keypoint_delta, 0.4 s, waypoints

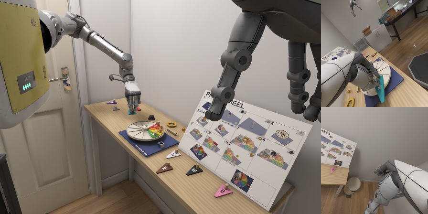R 123 80 214, 0 100 0, 99 0 16, 104, tips 9 -10 133, 25 112 135, 7 113 135, -11 113 131. L -128 402 936, 6 98 -16, -47 17 86, 2, tips 17 -42 134, 25 -61 136, 6 -59 135, -11 -46 60. Base. Camera 519, 2 38 93, 100 -5 0

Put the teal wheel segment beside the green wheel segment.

R500500500 L562503406502497479493496485t500490497i499506498m500503499r500500500 B500500500
